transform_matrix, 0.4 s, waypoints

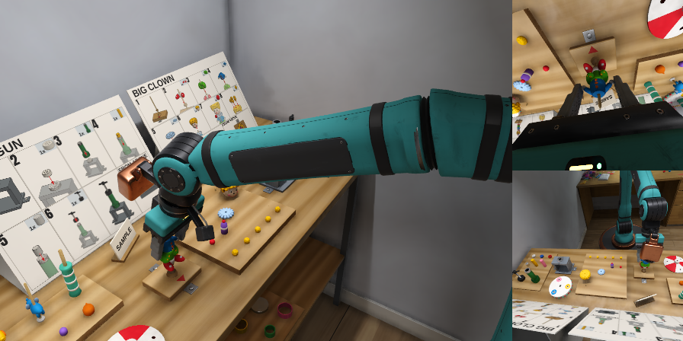R 627 278 88, 31 9 -95, -28 96 0, 57. Camera 50 528 645, 65 -54 -54, -64 -77 -1
matrix: -0.906 -0.284 0.314 0.627 -0.270 0.959 0.089 0.278 -0.327 -0.004 -0.945 0.088; gripper: 0.057

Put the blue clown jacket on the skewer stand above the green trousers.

matrix: -0.906 -0.284 0.313 0.626 -0.270 0.959 0.089 0.277 -0.326 -0.004 -0.945 0.089; gripper: 0.067
